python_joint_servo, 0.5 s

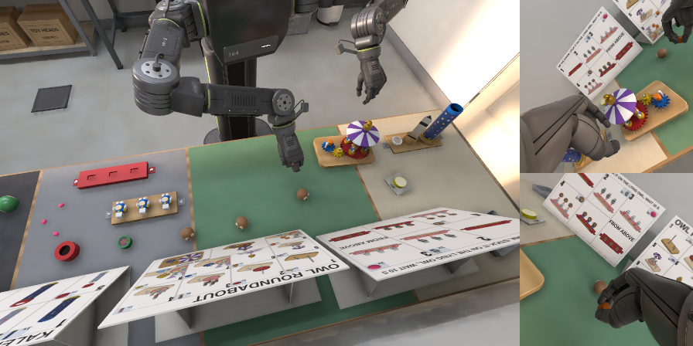R joints 98 26 -110 111 -129 70 -76, 519 -21 80, 1 12 -99, 100 -8 0, 7, tips 12 28 105, 19 45 104, 5 50 105, -8 36 47, -19 35 42. L joints 110 77 -104 139 62 -75 60, 427 255 168, 1 10 -100, -100 8 0, 13, tips 13 -21 104, 13 -57 105, 6 -36 62, -8 -33 56, -18 -32 50. Torso joints 633. Base. Camera 841 -294 726, -45 22 -87, 40 92 3
right.servo_j([1.707, 0.452, -1.914, 1.932, -2.250, 1.214, -1.332])
right.gripper.move(0.007)
right.move_thumb(0.012, 0.028, 0.105)
right.move_index(0.019, 0.045, 0.104)
right.move_middle(0.005, 0.050, 0.105)
right.move_ring(-0.008, 0.036, 0.047)
right.move_little(-0.019, 0.035, 0.042)
left.servo_j([1.921, 1.337, -1.813, 2.430, 1.090, -1.311, 1.048])
left.gripper.move(0.013)
left.move_thumb(0.013, -0.021, 0.104)
left.move_index(0.013, -0.057, 0.105)
left.move_middle(0.006, -0.036, 0.062)
left.move_ring(-0.008, -0.033, 0.056)
left.move_little(-0.018, -0.032, 0.050)
torso.move(0.633)
base.move(0.000, 0.000, 0.000)

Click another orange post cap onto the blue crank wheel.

right.servo_j([1.746, 0.138, -1.955, 1.720, -2.145, 1.209, -1.274])
right.gripper.move(0.000)
right.move_thumb(0.012, 0.037, 0.102)
right.move_index(0.019, 0.042, 0.103)
right.move_middle(0.005, 0.044, 0.102)
left.servo_j([1.939, 1.625, -1.793, 2.335, 1.143, -1.280, 0.889])
left.move_thumb(0.012, -0.021, 0.104)
left.move_middle(0.005, -0.037, 0.062)
left.move_ring(-0.009, -0.033, 0.055)
